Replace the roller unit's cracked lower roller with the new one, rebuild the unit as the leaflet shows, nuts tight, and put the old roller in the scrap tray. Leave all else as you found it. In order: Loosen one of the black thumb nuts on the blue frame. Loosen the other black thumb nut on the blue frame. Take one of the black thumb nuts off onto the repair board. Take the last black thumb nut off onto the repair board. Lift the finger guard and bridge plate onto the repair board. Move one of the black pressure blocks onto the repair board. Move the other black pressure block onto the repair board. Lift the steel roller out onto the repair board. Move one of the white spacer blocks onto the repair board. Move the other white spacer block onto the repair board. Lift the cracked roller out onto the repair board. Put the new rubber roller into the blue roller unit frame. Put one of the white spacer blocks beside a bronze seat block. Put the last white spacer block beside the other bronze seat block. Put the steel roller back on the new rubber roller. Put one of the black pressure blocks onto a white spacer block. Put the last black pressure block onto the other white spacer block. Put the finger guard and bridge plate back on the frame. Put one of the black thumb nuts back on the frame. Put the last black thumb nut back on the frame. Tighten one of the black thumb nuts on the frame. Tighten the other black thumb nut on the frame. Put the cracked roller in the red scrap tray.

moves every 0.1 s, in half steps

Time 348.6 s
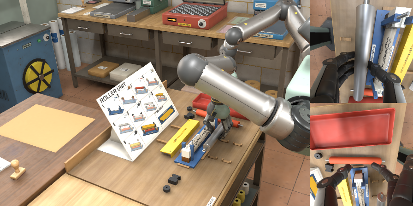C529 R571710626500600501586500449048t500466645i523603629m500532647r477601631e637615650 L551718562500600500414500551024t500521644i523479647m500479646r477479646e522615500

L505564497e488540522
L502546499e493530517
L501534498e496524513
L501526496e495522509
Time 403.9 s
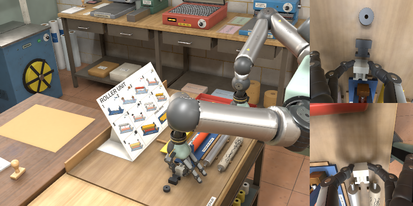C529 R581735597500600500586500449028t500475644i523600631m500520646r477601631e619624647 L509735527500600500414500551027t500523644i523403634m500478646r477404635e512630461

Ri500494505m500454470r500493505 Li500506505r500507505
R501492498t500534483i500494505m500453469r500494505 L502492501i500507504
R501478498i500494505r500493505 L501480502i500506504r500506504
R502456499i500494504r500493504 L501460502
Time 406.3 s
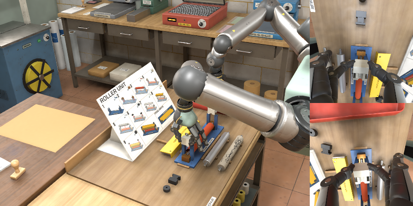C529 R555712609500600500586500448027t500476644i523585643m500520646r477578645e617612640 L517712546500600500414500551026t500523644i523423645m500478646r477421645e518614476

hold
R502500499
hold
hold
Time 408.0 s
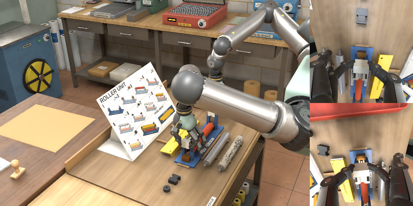C529 R555715609499600497585499447027t500476644i523585643m500520646r477578645e618615642 L517715545502600502414501551026t500523644i523423645m500478646r477421645e517616474

R502506499 L502504501
L502502499
L502500499
hold
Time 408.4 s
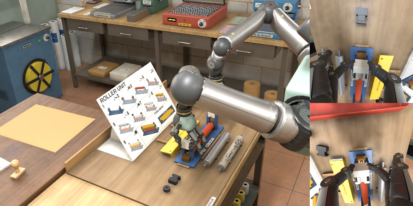C529 R555716609499600497585499447027t500476644i523585643m500520646r477578645e618615642 L517716545502600502414501551026t500523644i523423645m500478646r477421645e516617475

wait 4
R502498499
hold
hold
R502508499e493500496 L502508499
R502520499 L502518499
R502524499 L501524498
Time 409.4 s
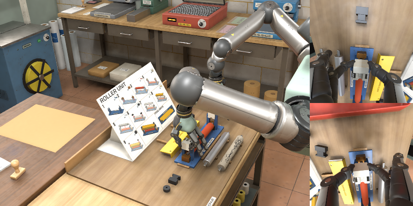C529 R555719609499600497585499447027t500476644i523585643m500520646r477578645e617616642 L517718545502600502414501551026t500523644i523423645m500478646r477421645e516618475

R502524499 L501524498
R502520499 L501522498e497508510
R502518499 L502518499
R502518499 L502516499
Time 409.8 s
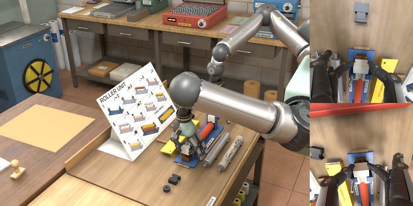C529 R555724609499600497585499447027t500476644i523585643m500520646r477578645e615618643 L517723545502600502414501551026t500523644i523423645m500478646r477421645e515620476

R502518499 L502518499
R502516499 L502516499
R502512499 L502510499
L502504499
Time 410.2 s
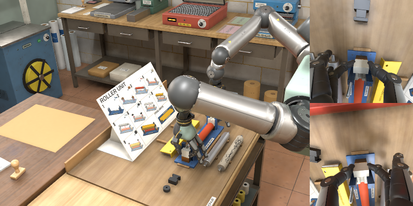C529 R555727609499600497585499447027t500476644i523585643m500520645r477578645e614621643 L517727545502600502414501551026t500523644i523423645m500478646r477421645e514622477

R502500499
hold
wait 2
Rt500518494i500502499m500473488 Lt500483494m500529488
Rt500499500i500501500m500499500 Lt500501500m500501500
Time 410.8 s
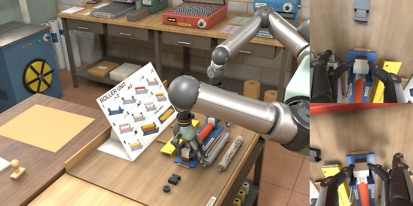C529 R555727609499600497585499447027t500476644i523585643m500521646r477578645e614621643 L517727545502600502414501551027t500523644i523423645m500478646r477421645e514622477

Rm500500501 Lm500500501
Rm500501500 Lm500499500
Rt500500499i500499500 Lt500500499
Rt500499500i500501500m500501500r500502499 Lt500501500i500498499m500499500r500498499
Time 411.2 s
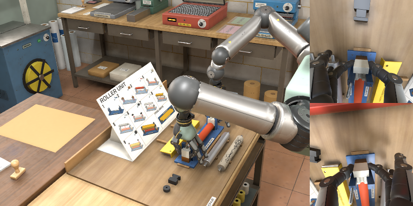C529 R555727609499600497585499447031t500474644i523585642m500523646r477578645e614621643 L517727545502600502414501551031t500525644i523423645m500476647r477421645e514622477

Rt500495500i500502499m500505500r500504498 Lt500505500i500497499m500496499r500497499
Rt500491501i500510494m500510500r500513492 Lt500509501i500488494m500491500r500487493
Rt500491501i500510493m500509500r500514492 Lt500509501i500486492r500486492
Rt500495501i500507495m500505500r500515491 Lt500505500i500484490m500495500r500489493
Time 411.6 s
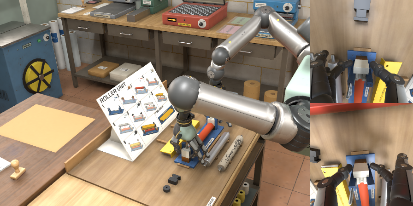C529 R555727609499600497585499447045t500467644i523591639m500530646r477588640e614621643 L517727545502600502414501551044t500532645i523413640m500469646r477411640e514622477

Rt500499500i500510492r500512491 Lt500502500i500486490r500494495
Rt500501500r500509493 Li500489492r500495496
Ri500507494r500506495 Lr500496496
Rr500504497
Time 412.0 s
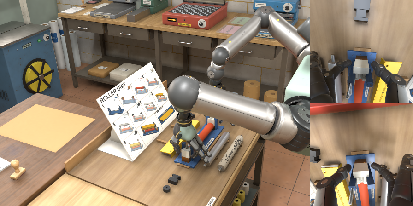C529 R555727609499600497585499447048t500466645i523598633m500532646r477600631e614621643 L517727545502600502414501551048t500533645i523400631m500468646r477407637e514622477

R503496503i500504496 L498492491r500495496
R508490508 L492478475i500499499
R514484516 L496454462
R517480519i500503498 L511430460r500496497
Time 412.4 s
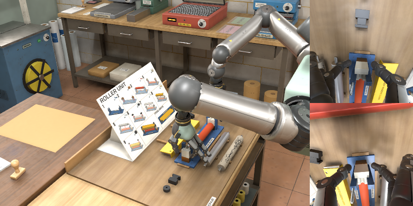C529 R556726611499600497585499447048t500466645i523599632m500532646r477602630e617620644 L516722541502600502414501551048t500533645i523398629m500468646r477404635e515620471

R521478520 L537424465r500496497
R525476523i500504497 L564436470r500496497e521462469
R525474528502498499500i500502498 L585460484r500496496e517468492
R529470529 L600482507
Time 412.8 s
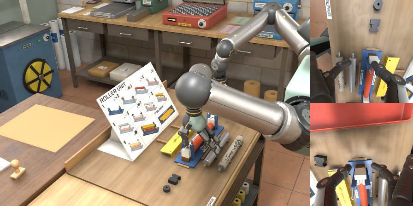C529 R561721616499600497585499448048t500466645i523603629m500532646r477602630e623617647 L528709535502600502414500551048t500533645i523397629m500468646r477400632e519612464

R531468529 L594504534497502497500
R531466531502500501500i500502498e540482505 L575514565493502494500
R529468529 L559518587492500492500
R528470525502498499500 L548518596494500492500
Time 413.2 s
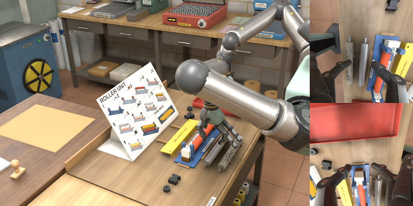C529 R567714623499600499586500448048t500466645i523600631m500532646r477602630e633614648 L545711547505600498414505551048t500533645i523397629m500468646r477398629e520611483

R522474519 L539518585496500493500e515512604
R515482513502500499500 L528516564495500495500
R511488505 L518510538
L508502515
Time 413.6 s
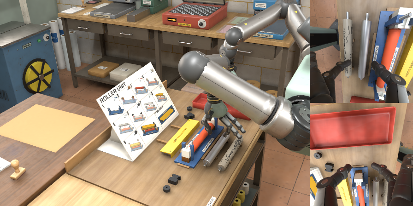C529 R571710626500600500586500449048t500466645i523601631m500532646r477602630e638613649 L552715562509599494415511551048t500533645i523397629m500468646r477398629e523613501

L502498501
hold
hold
hold
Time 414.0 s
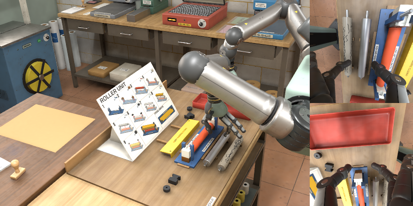C529 R571710626500600500586500449048t500466645i523601631m500532646r477602630e638613649 L552715562509599494415510551048t500533645i523397629m500468646r477398629e523613501

hold
Lt500506502i500504503m500494502r500504503
Lt500520505i500513510m500482504r500513510
Lt500534503i500522515m500467502r500522515
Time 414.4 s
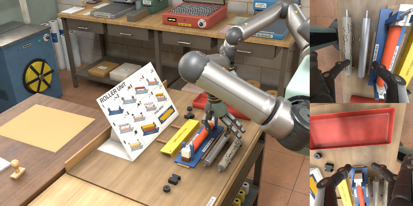C529 R571710626500600500586500449048t500466645i523601631m500532646r477602630e638613649 L552715562509599494415510551053t500536646i523399630m500465647r477399630e523613501

Lt500533500i500524515m500466499r500524515
Lt500527496i500518510
Lm500487497
hold
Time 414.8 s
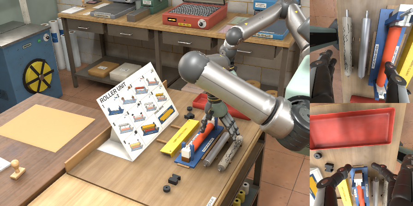C529 R571710626500600500586500449048t500466645i523601631m500532646r477602630e638613649 L552715562509599495415510551125t500572647i523424646m500429648r477424646e523613501

Li500502500r500502500
Lt500500499i500503500m500501499r500503500
L501504496t500496500i500506500m500505500r500506500
L501508498t500492500i500508500m500508500r500508500
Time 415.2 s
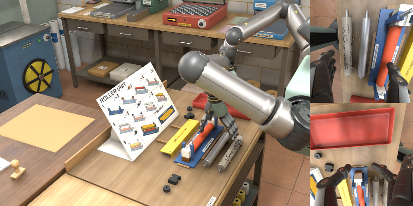C529 R571710626500600500586500449048t500466645i523601631m500532646r477602630e638613649 L552715562509599495415510551126t500573645i523429647m500429647r477428647e523614501

L501508498t500490500i500510500m500509500r500510500
L501508498t500490499i500510499m500510499r500510499
L501510496t500492499i500511499m500510499r500510499
L501510496t500493499i500511499m500511499r500510499
